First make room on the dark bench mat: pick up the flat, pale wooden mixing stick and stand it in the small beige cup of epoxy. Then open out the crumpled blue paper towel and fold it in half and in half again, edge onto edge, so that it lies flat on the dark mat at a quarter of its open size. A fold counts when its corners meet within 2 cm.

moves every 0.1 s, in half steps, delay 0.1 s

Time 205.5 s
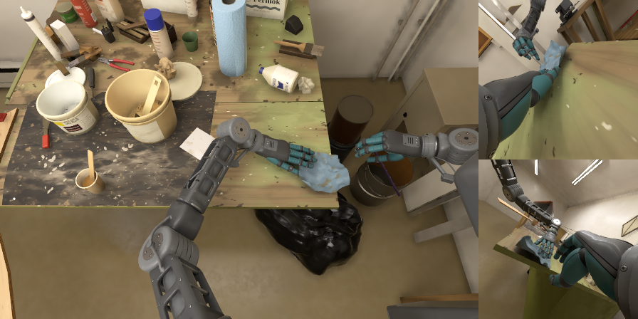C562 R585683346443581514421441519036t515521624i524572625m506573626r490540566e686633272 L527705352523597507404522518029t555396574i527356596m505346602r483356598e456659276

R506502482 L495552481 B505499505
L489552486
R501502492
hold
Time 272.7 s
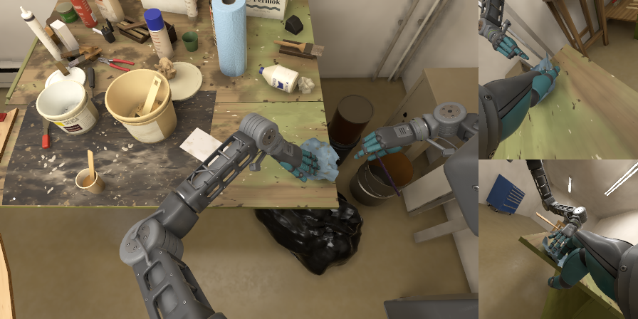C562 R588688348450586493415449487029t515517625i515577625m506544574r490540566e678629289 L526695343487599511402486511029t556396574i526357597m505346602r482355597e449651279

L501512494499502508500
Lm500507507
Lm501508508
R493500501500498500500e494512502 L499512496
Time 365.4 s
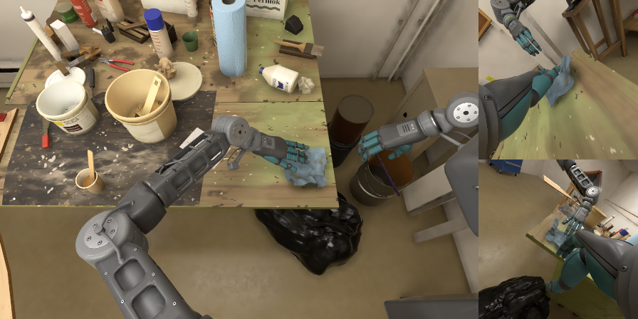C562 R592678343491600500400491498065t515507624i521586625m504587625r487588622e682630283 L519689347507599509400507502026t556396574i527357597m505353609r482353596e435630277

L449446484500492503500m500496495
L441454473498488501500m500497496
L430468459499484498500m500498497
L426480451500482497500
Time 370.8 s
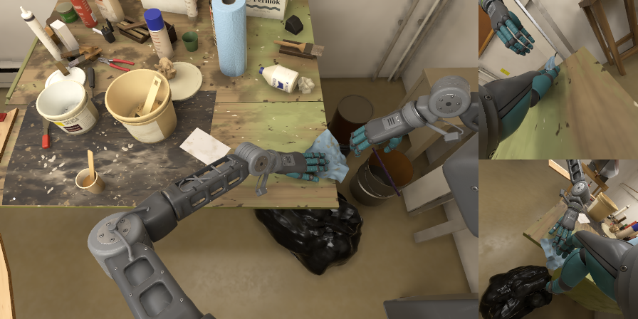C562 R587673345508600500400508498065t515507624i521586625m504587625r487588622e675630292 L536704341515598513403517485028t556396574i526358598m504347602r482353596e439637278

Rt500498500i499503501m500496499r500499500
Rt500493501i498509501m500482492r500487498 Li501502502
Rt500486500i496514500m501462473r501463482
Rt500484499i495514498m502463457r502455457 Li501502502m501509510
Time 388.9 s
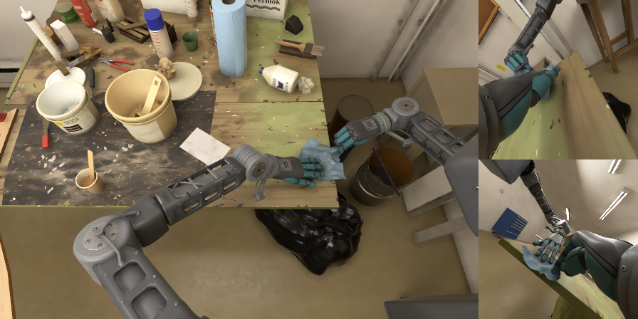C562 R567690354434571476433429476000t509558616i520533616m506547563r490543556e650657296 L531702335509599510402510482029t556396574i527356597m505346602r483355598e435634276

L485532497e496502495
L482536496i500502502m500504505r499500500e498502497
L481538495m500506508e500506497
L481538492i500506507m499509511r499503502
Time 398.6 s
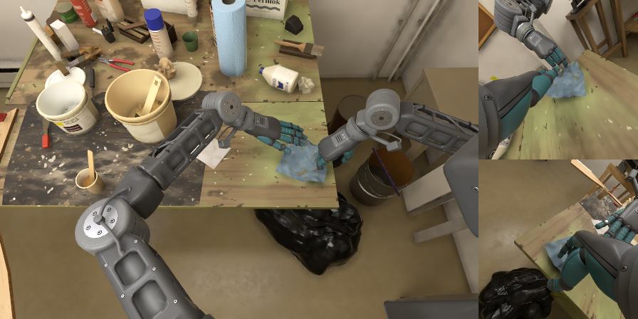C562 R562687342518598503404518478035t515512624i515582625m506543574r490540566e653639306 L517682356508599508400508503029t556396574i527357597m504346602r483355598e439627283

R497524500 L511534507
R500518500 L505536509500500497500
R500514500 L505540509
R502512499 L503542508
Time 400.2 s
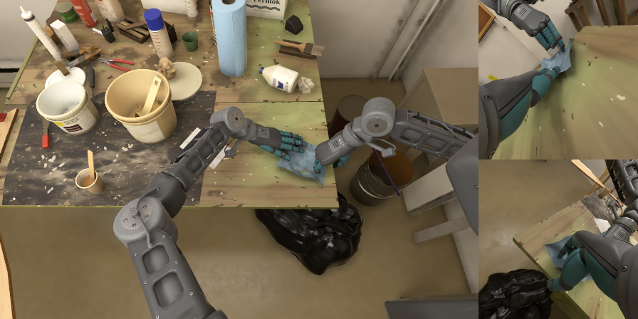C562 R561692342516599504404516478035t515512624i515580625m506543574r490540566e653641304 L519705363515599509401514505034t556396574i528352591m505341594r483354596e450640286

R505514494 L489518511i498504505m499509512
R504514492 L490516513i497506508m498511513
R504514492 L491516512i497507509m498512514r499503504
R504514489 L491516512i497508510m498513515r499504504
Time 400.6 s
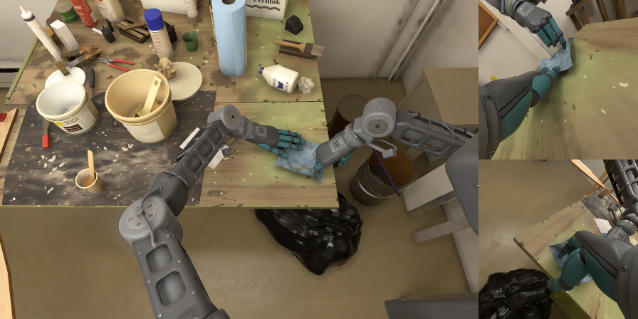C562 R561692342516599504404516479035t515512624i514581625m506543574r490540566e654641304 L518705366517598509401516505034t556396574i528352591m506341595r483353595e452640288

R503514488i500507501 L491518512i497507508m498514516r499504504
R503514488i501507501 L491518512i497507509m497515517r499503503
Ri502507501 L491518507i497508509m497516517r499503503
R503516488i503507500 L493520501i497509510m497517517
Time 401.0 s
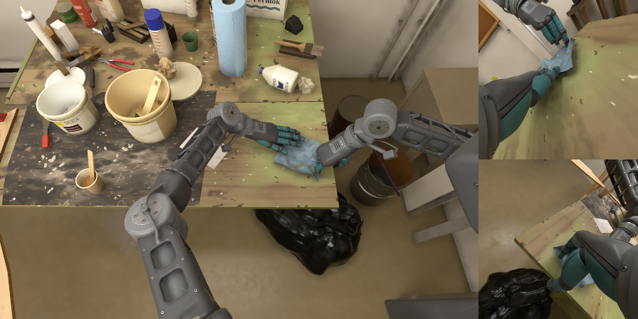C562 R562692341516599505404516479035t515512624i513581626m506543574r490540566e655641304 L518705368517598509402517506033t556396574i527354593m505342597r482355597e453640289

Li497508509m497517517
Li497509509m497517517
Ri503506500 Lm497518517
Ri504506500 Li498509509r500499500
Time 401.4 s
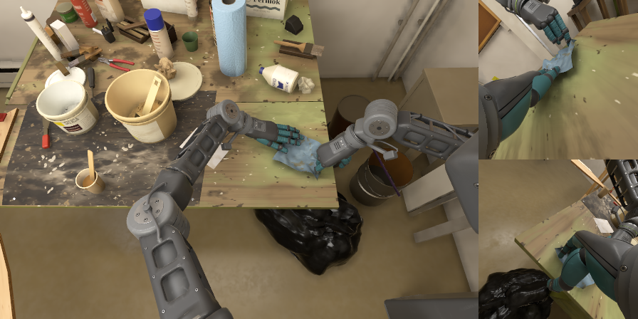C562 R562692341516599505403516480036t515512624i514583625m506543574r490540566e655641304 L519705369518598509402518506031t556396574i527356596m505344599r482357599e454640289

Lm497519517r500498499
Ri504505501 L489524496m497519517r501498498
Ri503504501 Li498509509m497519518
Ri503503501
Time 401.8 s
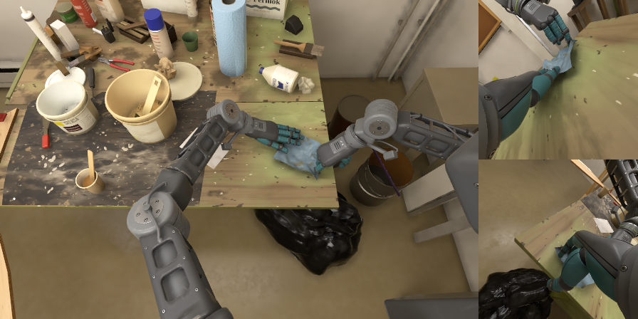C562 R562692341516599505403516480037t515512624i515584625m506543574r490540566e655641304 L519704369518598509402518506030t556396574i527356596m505345600r482356599e454640289

Lm497519518r500501500
Ri503503501 Li498509509m497520518
R503514488 Lm497520518
R503506488i503503501 L489524493i498509509m497520518r500500499
R503496488 L488524491r499496493
R503480490i503501500 L490524490m497520518r499495492
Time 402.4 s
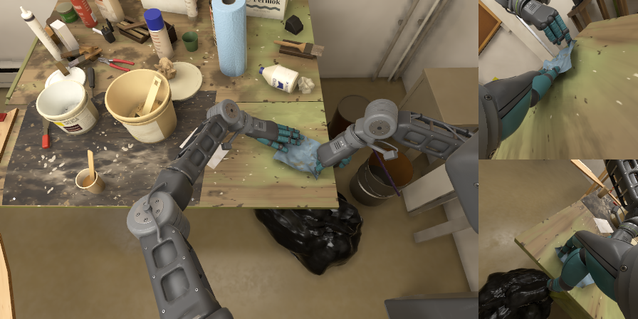C562 R562691340516599504404517480037t515512624i516584626m506543574r490540566e655641304 L519704369519598510402518506029t556396574i526358598m504346601r482359602e454640289

R502462496i501499500 L490524490i499508508r500495491
R506446501i498497499 L491522492i501508508r500500499
R509440498 L491522492i501507508m499520518r500501500
R510446497i498498499 L490522490i502507507m500520517
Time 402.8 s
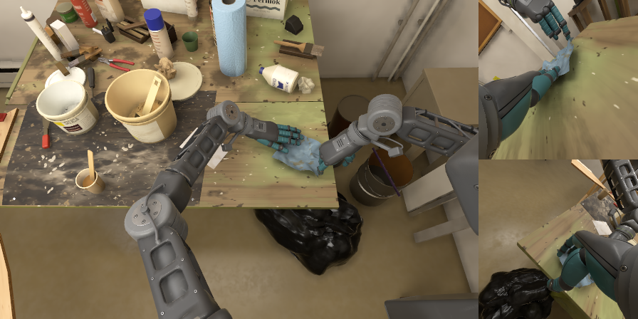C562 R563685340517598504404518479037t515512624i517584626m506543574r490540566e655639304 L519704368518598509402518505028t556396574i524358598m502347602r482355596e453640289

R508458497i499499500 L490522490i502506506
R505476496 Li503507507m501519516
L491524492i504505505
Lm502518515
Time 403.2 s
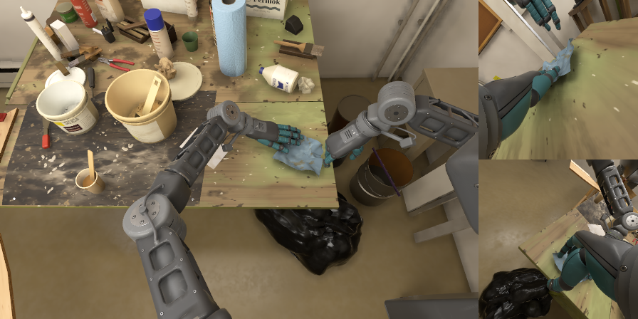C562 R565676340517598504404518479036t515512624i515582625m506543574r490540566e657635305 L519703368518598509402517504027t556396574i524359600m502348603r482356597e452640288

Li504505505
Li505505505
Li505504504m502517515
Lm502517515
R498504494 Lm502517515
Li505504504m502517515
Li505504503
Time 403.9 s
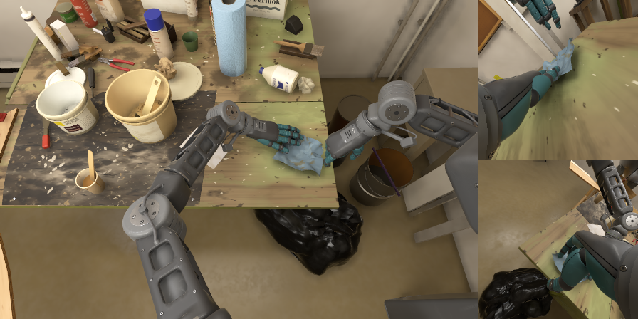C562 R565676340517598504404518479036t515512624i515582625m506543574r490540566e657635305 L519703368517598509402517503028t556396574i526358599m504347603r482356597e452640288

Li505503503m502516515
Li504503502
Li503502502m503516515
Lm503516515
Lm503516515
R500500497498504501500 L492522486499500511500m503516514
R500496497498510501500 L486522478499496511500i502502503
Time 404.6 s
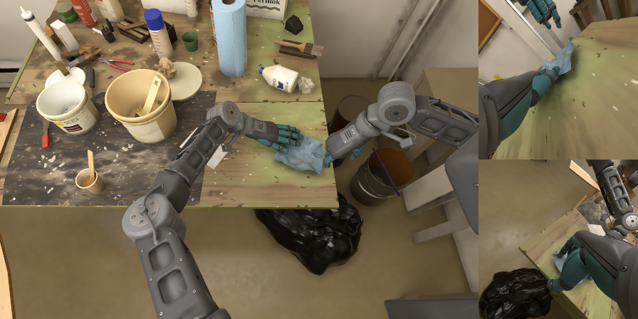C562 R564676339517598504404518479036t515512624i515582625m506543574r490540566e657635305 L518704368517598509401517503029t556396574i528357597m504346602r482356597e452640288

R500492497500518503500e515488496 L479522466497490512500
R500488497500524503500e518488494 L470520455497484512500i501502502m503517515e450486468
R503484498501530504500 L468518449499480511500m504517516e442482461
R503484498501530504500 L467518447499480511500
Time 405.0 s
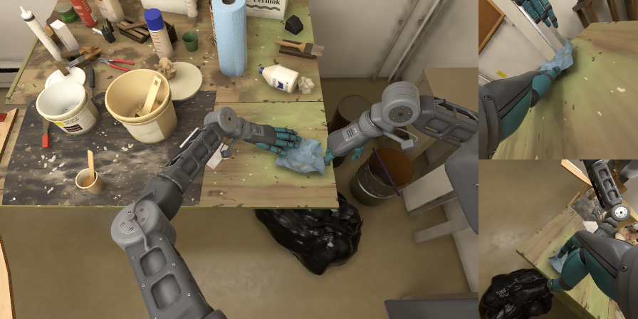C562 R565674340516599502402516490036t515512624i515582625m506543574r490540566e659634304 L516704364516598510401517496030t556396574i528356597m503346601r482356597e446639284

R502484499501532504500 L467520447497480510500i500503503m504517516
R502484499500532503500 L468518446497480510500m504518516
R503486498500532503500 L468518446496478508500
R503486498500530503500 L470518445495478509500m504518516
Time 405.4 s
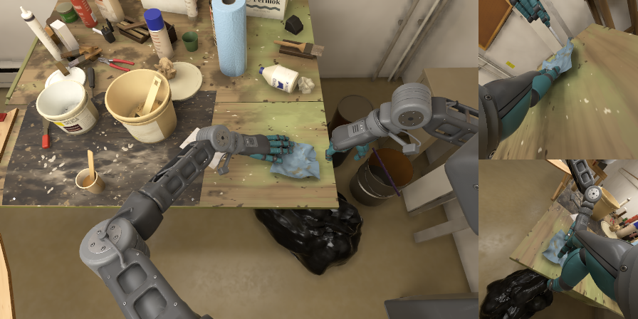C562 R565671340514599499402514512036t515512624i515582625m506543574r490540566e663633302 L510704356514598513403516481029t556396574i528357597m504346601r482356597e435637274

R503486498501530504500 L471520447495478509500i499502502
R503484500501532504500 L473520445495478509500
R503484498500532503500 L471520444495478509500m504517515
R503484498500530503500 L471518444495478509500
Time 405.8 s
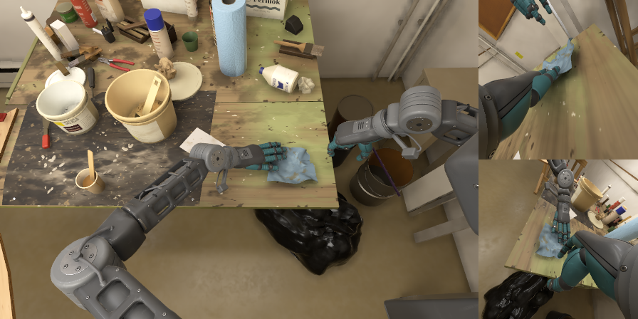C562 R566667340510599497407511535036t515512624i515582625m506543574r490540566e666632300 L505704346512598515408516464029t556396574i528357597m504347602r482356597e425632263

R502486499500530503500 L477512452495482509500i499502502
R500490500500532503500 L487504464493488508500m505517516
R496494501498532501500 L497494480493494508500i499501501m505517515e494482499
R491498502499530498500 L504484492i499499500
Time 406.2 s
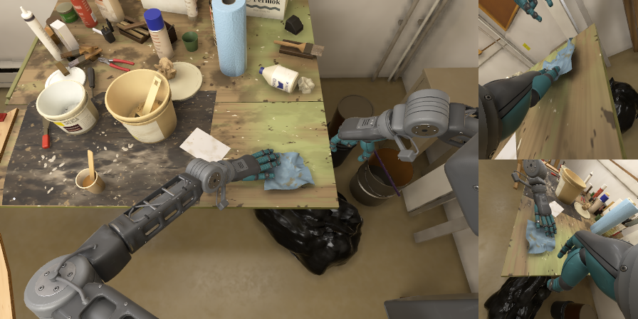C562 R566665340508600495415509552036t515512624i515582625m506543574r490540566e666632300 L502703339509598516413516454027t556396574i527359599m504348604r482356597e422630257

R490500503498530497500 L502474496i500498498m503513511
R491500502498532497500 L498466494493502508500m502508507
R491500502496532498500 L492460493495502509500m500503503
R490500503497530500500 L489454496496504508500m498491492
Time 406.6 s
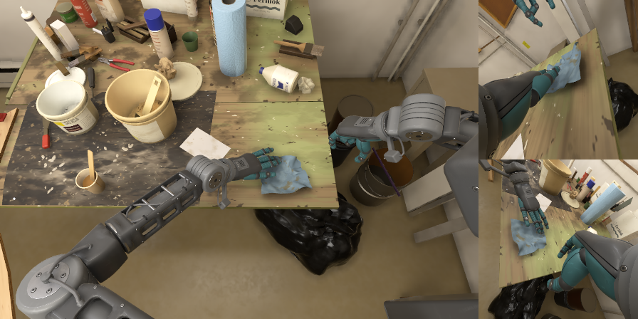C562 R565664340508599492429511569036t515512624i515582625m506543574r490540566e664632302 L502698338506599514413512453021t556396574i527357597m508361616r482356597e421627258

R491502505499530498500 L478450497498510504500m496487488
R491502505498532497500e477496516 L466446499497516502500m497488488
R491500505498532497500 L456446502497520502500m498493493
R491500505496532498500 L451448503500522503500
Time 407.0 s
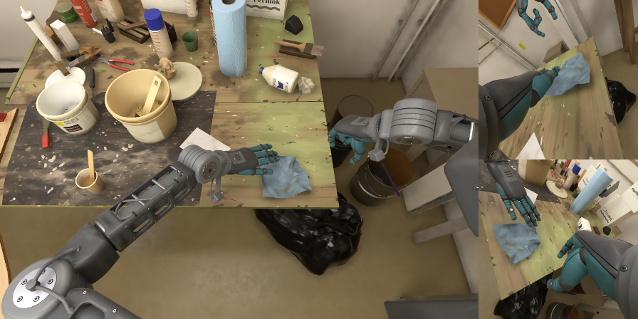C562 R563665341506599488445513583036t515512624i515582625m506543574r490540566e660632304 L498688337504599512409508458027t556396574i527357597m505350605r482356597e419623256

R491500505497530500500 L443460499500524500500
R490502503498530497500 L434480490498530501500
R491500505498532497500 L425498485497534500500
R491500505498532497500 L422508482499538498500
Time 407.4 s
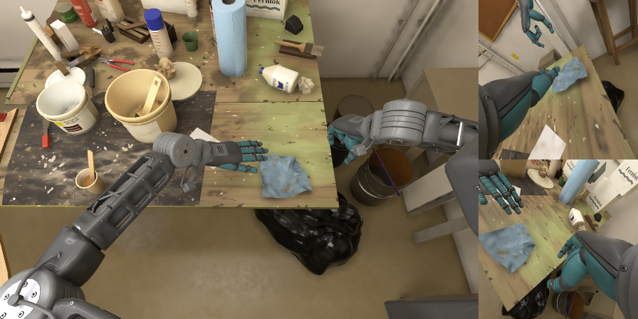C562 R561664342505599485464516592036t515512624i515582625m506543574r490540566e655633307 L487680337505599511404507475029t556396574i527357597m504346602r482356597e417620252

R492500503499528498500 L429512484500534497500
R496502501499520498500 L443510486500526500500
R498502501499512498500 L465506491500516500500
hold
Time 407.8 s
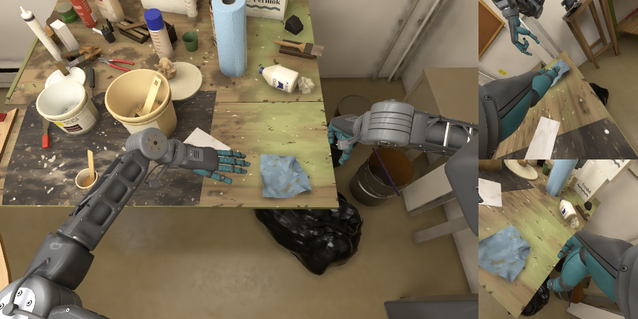C562 R559664342503598483484517597036t515512624i515582625m506543574r490540566e649633310 L472682334508599509400509499029t556396574i527357597m504346602r482356597e417621249

R500500500500502500500
hold
hold
hold
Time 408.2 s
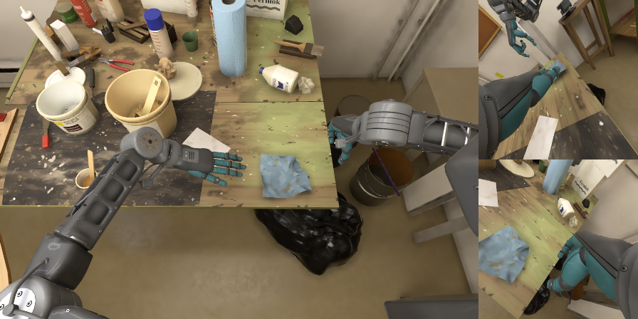C562 R559664342502598483486517597036t515512624i515582625m506543574r490540566e649633310 L471682333509599509400509500029t556396574i527357597m504346602r482356597e417621250

hold
R500500503
hold
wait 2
R494502502497502500500i500499500 L523508494500502500500e501498504
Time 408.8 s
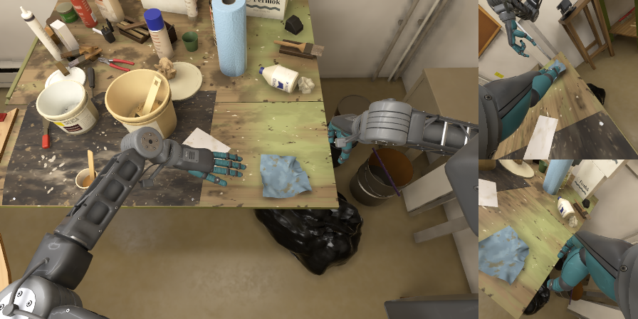C562 R559664343502598483486517597036t515512624i515582625m506543574r490540566e649633310 L471682334509599509400509500029t556396574i527357597m504346602r482356597e417621250

R488504504 L550514489e503500510
R481506508494502499500t500505500i500495500m500500499r500500499 L579520484500504500500e506504518
R476508508494504499500t500501500i500499500m500500501r500501500 L592524481500504500500
R472510509492504499500t500506500i500495500m500500499r500500499 L594528480500504500500
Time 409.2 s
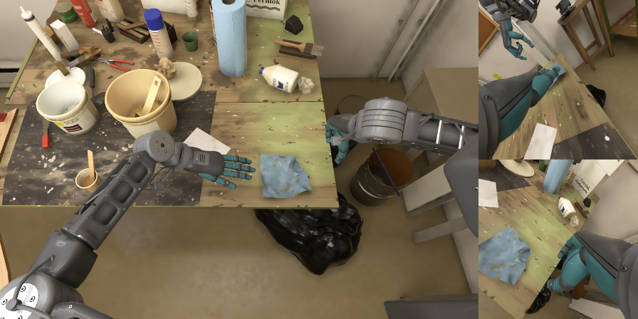C562 R557665344502598481487520597034t515513624i515580626m506543574r490540566e647634311 L480684332509599509400509501029t556396574i527357597m504346602r482356597e417621251

R472510509492504499500t500500501i500501500m500500501r500500501 L580532483
R472510509493504501500t500499500 L554536488500502497500
R473508508494504499500t500499500i500501500 L529542492
R475510510494504499500 L514542495500502497500
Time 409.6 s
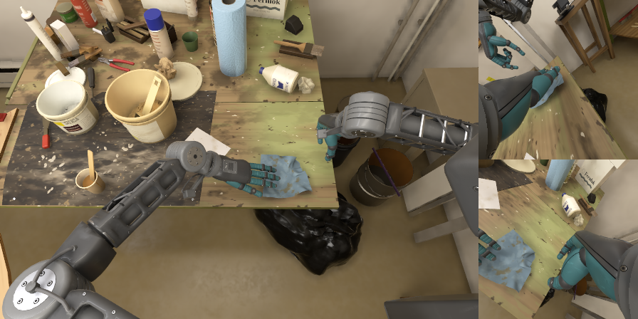C562 R551667345502597475490525596031t515515625i515579626m506543574r490540566e640635313 L496691328509599508400509503029t556396574i527357597m504346602r482356597e420624256

R472510509493504501500t500501500i500499500r500500499 L508540497500500497500
R472510509493506501500e469494509 L504534499499500496500
R473508508492506499500t500502500i500499500e469494509 L500532500
R475508510493504498500t500501500 L493530501
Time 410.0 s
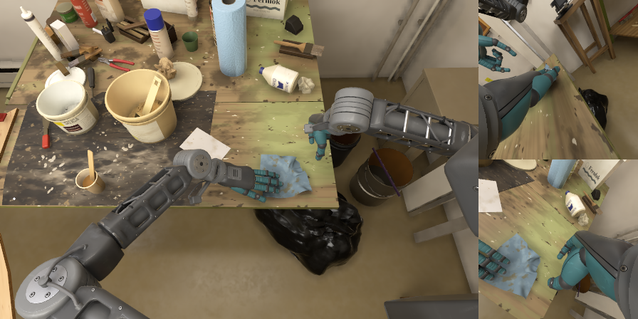C562 R546669347502595470493530595030t515515624i515578626m506543575r490540566e634635315 L498699327511599508401511504029t556396574i527357597m504346602r482356597e421628257

R475510510494504499500t500501500i500498500 L487530500502500499500
R472510509494504499500i500499500 L484530499
R472510509493504501500 L484532499m500501501
R476508508493504501500 L484532499i500502502m501504505
